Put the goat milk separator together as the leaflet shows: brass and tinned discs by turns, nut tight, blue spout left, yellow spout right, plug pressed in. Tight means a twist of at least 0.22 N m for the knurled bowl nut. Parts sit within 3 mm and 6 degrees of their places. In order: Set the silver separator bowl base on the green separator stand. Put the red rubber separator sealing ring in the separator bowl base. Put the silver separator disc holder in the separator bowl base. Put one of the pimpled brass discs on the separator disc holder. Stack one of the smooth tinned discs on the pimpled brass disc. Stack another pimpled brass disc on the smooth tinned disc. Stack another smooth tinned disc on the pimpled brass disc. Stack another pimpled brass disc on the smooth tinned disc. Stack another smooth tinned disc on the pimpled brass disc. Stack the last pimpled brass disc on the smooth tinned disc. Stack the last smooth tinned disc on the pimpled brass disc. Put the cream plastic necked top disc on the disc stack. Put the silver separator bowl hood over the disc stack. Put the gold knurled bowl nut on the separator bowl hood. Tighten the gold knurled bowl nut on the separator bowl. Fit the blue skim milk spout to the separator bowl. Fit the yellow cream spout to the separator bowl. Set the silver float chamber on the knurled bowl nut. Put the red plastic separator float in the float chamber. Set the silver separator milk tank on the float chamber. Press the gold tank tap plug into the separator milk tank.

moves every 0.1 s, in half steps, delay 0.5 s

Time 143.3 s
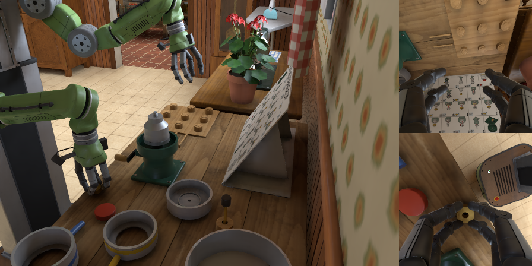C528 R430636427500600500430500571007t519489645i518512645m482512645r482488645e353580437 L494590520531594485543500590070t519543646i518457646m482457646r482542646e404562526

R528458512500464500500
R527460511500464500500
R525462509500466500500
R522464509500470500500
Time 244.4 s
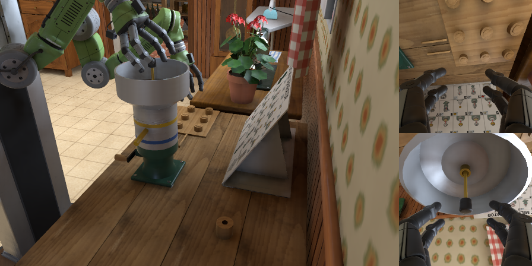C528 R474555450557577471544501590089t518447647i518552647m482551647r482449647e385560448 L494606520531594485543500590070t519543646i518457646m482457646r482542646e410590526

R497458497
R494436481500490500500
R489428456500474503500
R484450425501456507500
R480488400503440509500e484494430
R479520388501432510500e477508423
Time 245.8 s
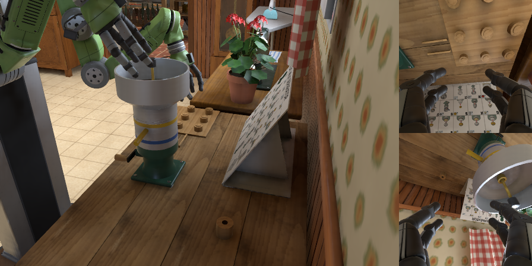C528 R468551417555583514473501596090t518447646i518553647m482553647r482447647e383554425 L494606520531594485543500590070t519543646i518457646m482457646r482542646e410589526

R491552462497476503500
R496534484496490501500
R497514497497498500500
hold
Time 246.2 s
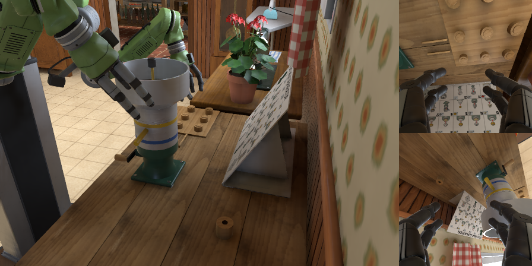C528 R464568396539585535433500574090t518447646i518553647m482553647r482447647e385550415 L493606520531594485543500590070t519543646i518457646m482457646r482542646e410589526

hold
hold
hold
hold
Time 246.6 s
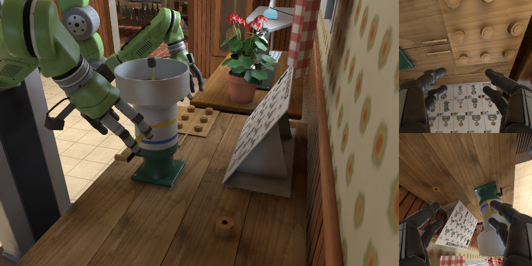C528 R464576391533586538425500566090t518447646i518553647m482553647r482447647e386550412 L494606520531594485543500590070t519543646i518457646m482457646r482542646e410589526

hold
hold
hold
hold
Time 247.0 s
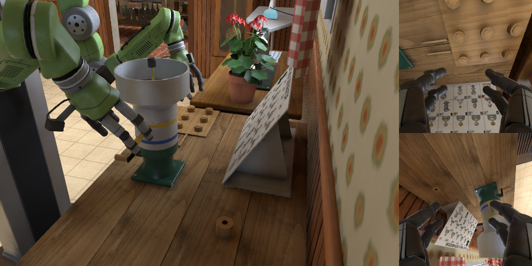C528 R464576391533586538425500566090t518447646i518553647m482553647r482447647e386550412 L493606520531594485543500590070t519543646i518457646m482457646r482542646e410589526

hold
hold
hold
hold
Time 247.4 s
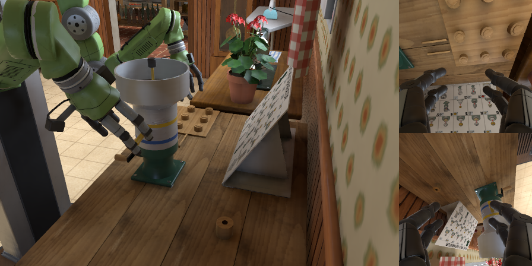C528 R464576391533586538425500566090t518447646i518553647m482553647r482447647e386550412 L493606520531594485543500590070t519543646i518457646m482457646r482542646e410589526

hold
hold
hold
hold
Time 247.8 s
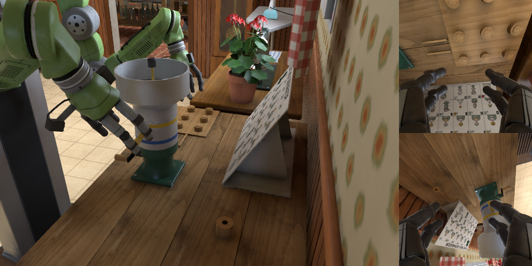C528 R464576391533586538425500566090t518447646i518553647m482553647r482447647e386550412 L493606520531594485543500590070t519543646i518457646m482457646r482542646e410589526

done
